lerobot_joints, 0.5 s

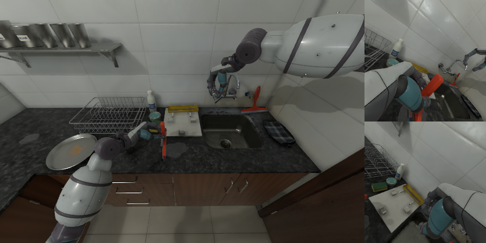R joints 130 51 -108 105 80 -55 39, 760 -178 335, 0 0 -100, 93 36 0, 38, tips 21 29 153, 34 87 154, 9 87 154. L joints 20 26 -4 123 61 -53 47, 612 102 168, 9 -92 -39, -100 -10 -1, 17, tips 21 -41 153, 29 -80 154, 6 -79 154. Torso joints 508. Base. Head 0 42. Camera 179 -1 645, 74 0 -67, 0 -100 0
{"right_j1.pos": 129.8, "right_j2.pos": 51.0, "right_j3.pos": -107.6, "right_j4.pos": 105.0, "right_j5.pos": 80.0, "right_j6.pos": -54.6, "right_j7.pos": 38.5, "right_grip.pos": 32, "right_thumb_x.pos": 20.8, "right_thumb_y.pos": 29.0, "right_thumb_z.pos": 153.0, "right_index_x.pos": 34.0, "right_index_y.pos": 87.2, "right_index_z.pos": 154.4, "right_middle_x.pos": 9.0, "right_middle_y.pos": 86.9, "right_middle_z.pos": 154.3, "left_j1.pos": 20.1, "left_j2.pos": 25.8, "left_j3.pos": -3.7, "left_j4.pos": 123.3, "left_j5.pos": 61.2, "left_j6.pos": -53.2, "left_j7.pos": 46.8, "left_grip.pos": 15, "left_thumb_x.pos": 20.7, "left_thumb_y.pos": -41.3, "left_thumb_z.pos": 152.7, "left_index_x.pos": 28.7, "left_index_y.pos": -79.5, "left_index_z.pos": 154.4, "left_middle_x.pos": 5.6, "left_middle_y.pos": -78.7, "left_middle_z.pos": 154.4, "t1.pos": 508.4, "forward.pos": 0.0, "left.pos": 0.0, "turn_left.pos": 0.0, "pan.pos": -0.1, "tilt.pos": 42.1}

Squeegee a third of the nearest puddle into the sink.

{"right_j1.pos": 129.8, "right_j2.pos": 51.0, "right_j3.pos": -107.7, "right_j4.pos": 105.0, "right_j5.pos": 80.0, "right_j6.pos": -54.6, "right_j7.pos": 38.6, "right_grip.pos": 32, "right_thumb_x.pos": 20.3, "right_thumb_y.pos": 29.2, "right_thumb_z.pos": 153.0, "right_index_x.pos": 34.0, "right_index_y.pos": 87.2, "right_index_z.pos": 154.4, "right_middle_x.pos": 8.9, "right_middle_y.pos": 86.8, "right_middle_z.pos": 154.2, "left_j1.pos": 16.5, "left_j2.pos": 28.1, "left_j3.pos": -1.8, "left_j4.pos": 119.0, "left_j5.pos": 68.5, "left_j6.pos": -49.3, "left_j7.pos": 38.3, "left_grip.pos": 2, "left_thumb_x.pos": 26.6, "left_thumb_y.pos": -80.4, "left_thumb_z.pos": 134.7, "left_index_x.pos": 28.9, "left_index_y.pos": -51.6, "left_index_z.pos": 143.5, "left_middle_x.pos": 6.1, "left_middle_y.pos": -64.2, "left_middle_z.pos": 148.4, "t1.pos": 508.5, "forward.pos": 0.0, "left.pos": 0.0, "turn_left.pos": 0.0, "pan.pos": -0.1, "tilt.pos": 42.1}
